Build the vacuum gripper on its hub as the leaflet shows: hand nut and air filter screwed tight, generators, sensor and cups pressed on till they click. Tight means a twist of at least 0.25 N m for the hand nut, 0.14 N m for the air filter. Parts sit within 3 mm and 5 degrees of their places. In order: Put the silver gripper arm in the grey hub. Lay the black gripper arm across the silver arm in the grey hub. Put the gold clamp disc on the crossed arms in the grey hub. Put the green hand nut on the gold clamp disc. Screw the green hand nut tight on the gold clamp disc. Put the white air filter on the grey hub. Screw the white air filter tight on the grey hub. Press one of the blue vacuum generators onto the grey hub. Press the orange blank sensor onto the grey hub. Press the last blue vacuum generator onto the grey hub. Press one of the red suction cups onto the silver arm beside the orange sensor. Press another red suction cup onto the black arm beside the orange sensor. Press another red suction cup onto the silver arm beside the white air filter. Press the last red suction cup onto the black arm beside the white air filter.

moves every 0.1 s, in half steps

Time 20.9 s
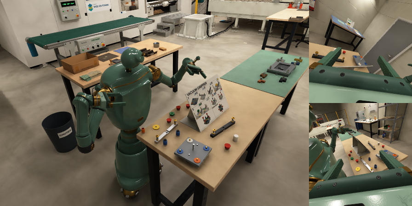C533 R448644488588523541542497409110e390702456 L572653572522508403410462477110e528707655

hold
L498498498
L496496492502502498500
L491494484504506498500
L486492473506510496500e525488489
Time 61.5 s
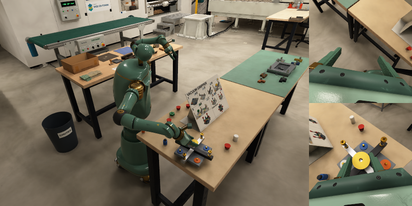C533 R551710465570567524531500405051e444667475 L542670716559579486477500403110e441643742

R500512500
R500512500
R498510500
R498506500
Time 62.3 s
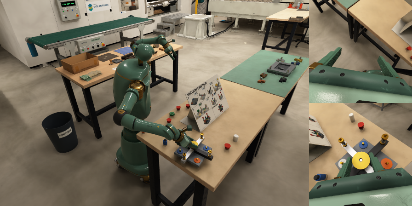C533 R552713465570567524532500405051e444667475 L542670716559579486477500403110e441643742

R500526500
R500528500
R498522500
R498512500
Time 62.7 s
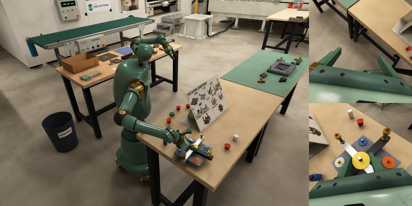C533 R552719465571567524532500405051e445667475 L542670716559579486477500403110e441643742

hold
hold
hold
R500502500500500500518
hold
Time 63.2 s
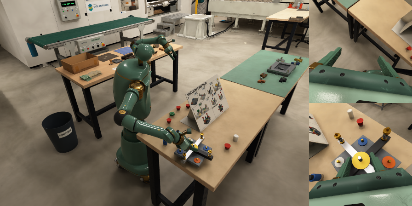C533 R551719465571567523532500405069e445667475 L542670716559579486477500403110e441643742

hold
hold
R498486500498498502500
R498462500496496502500
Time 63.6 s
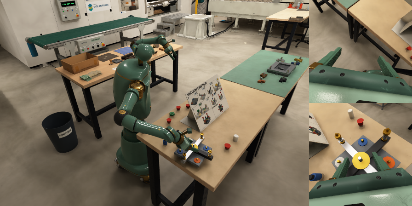C533 R551717465570568524532500405069e445667475 L542670716559579486477500403110e441643742

R490442499488492505500
R478428493480484507500e486496503
R461430488474478509500e486498503
R447446483473476512500
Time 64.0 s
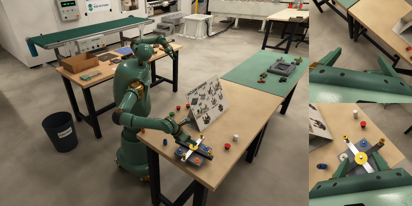C533 R545703463563575521544487411069e443666475 L542670716559579486477500403110e441643742

R439466481475476513500
R439482481477476513500
R443494483479478511500
R449500487483478511500
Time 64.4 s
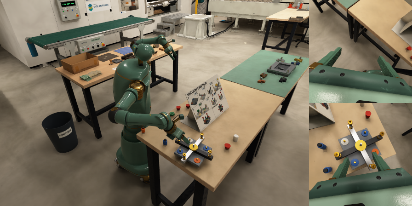C533 R533700459553583517560478423069e437664477 L542670716559579486477500403110e441643742

R447504491483478511500
R440504499481474513500e472492510
R441504515479472515500e469492512
R452506535479472515500
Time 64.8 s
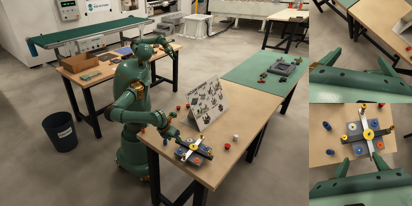C533 R521701460542590514575473440069e431662479 L541670716560579486477500403110e441643742

R469510548481470515500
R481508557483468515500
R491508561485468517500
R498508562485470517500
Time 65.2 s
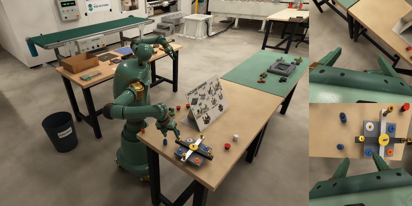C533 R517703473529595510590477463069e429658480 L541670716559579486477500403110e441643742

R502508562485470517500e524496491
R502508564487468517500e531502488
R504508566489466517500
R504508570489468517500
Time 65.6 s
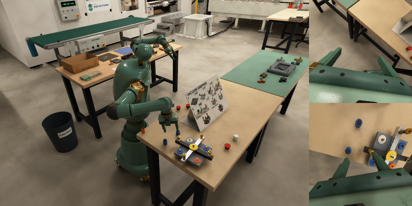C533 R517704487515599505598485488069e436658478 L542670716559579486477500403110e441643742

R504508576489468517500
R503508580491468519500
R505508588495470516500
R508510598497476514500
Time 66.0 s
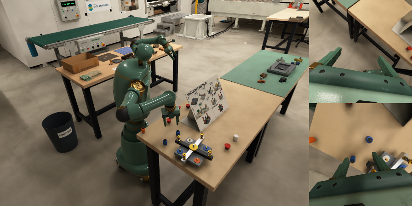C533 R518706505503600501599497511069e449661474 L542670716559579486477500403110e441643742

R510512608498486508500
R510512612500494504500
R510510612e611548512
R512510609e616542524
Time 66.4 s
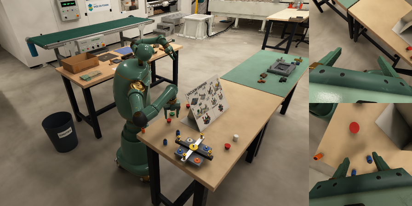C533 R520709528500600499599500515069e471671475 L542670716559579486477500403110e441643742

R512510611e622538537
R510512612
R510514610
R512516605e608516566
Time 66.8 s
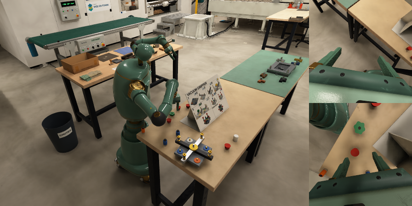C533 R522712552500600499599500515069e498679485 L542670716559579486477500403110e441643742

R509520590e583504559
R506526564e553508543
R504526538
R503522516
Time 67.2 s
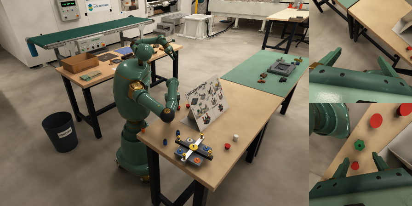C533 R524717564500600499599500515069e511681495 L542670716559579486477500403110e441643742

R500512504
hold
hold
hold
R498512508500500500491
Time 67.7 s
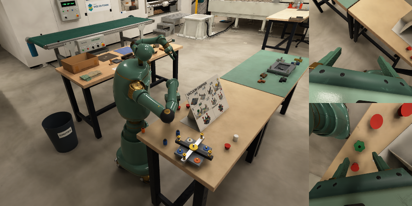C533 R524718564500600500599500515069e511682495 L542670716559579486477500403110e441643742

R499528514
R497542518
R497550518
R497552514500498500500
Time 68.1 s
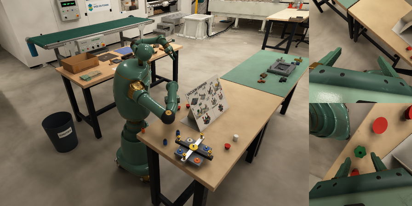C533 R523726568500600500599500515060e513687498 L542670716559579486477500403110e441643742

R498550508
R498538502
R500526500
R500514498
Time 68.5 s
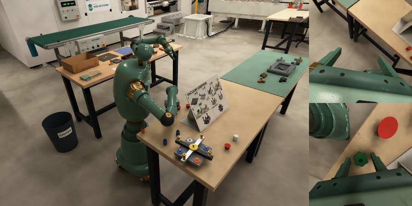C533 R523735569499600500599501516060e511691499 L542670716559579486477500403110e441643742

hold
hold
hold
R498498500500500500460
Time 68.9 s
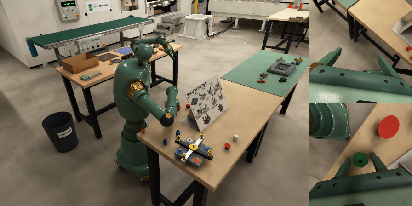C533 R523736569500600500599500516060e511692498 L542670716559579486477500403110e441643742

R498498500500500500460
R500500500500500500460
R500500500500500500490
R500492500500500500490
R500478500500500500490
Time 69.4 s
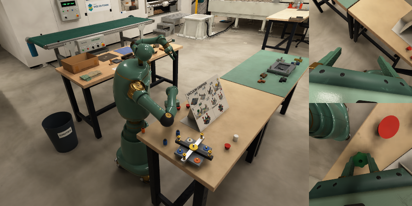C533 R523735569499600500599501516036e511691498 L542670716559579486477500403110e441643742

R500464500
R498456500
R498466500
R500484500
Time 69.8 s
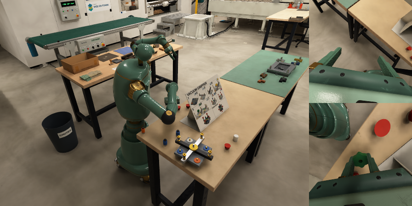C533 R523727569500600500599500516036e513687499 L542670716559579486477500403110e441643742

R500496500
hold
hold
R501482484
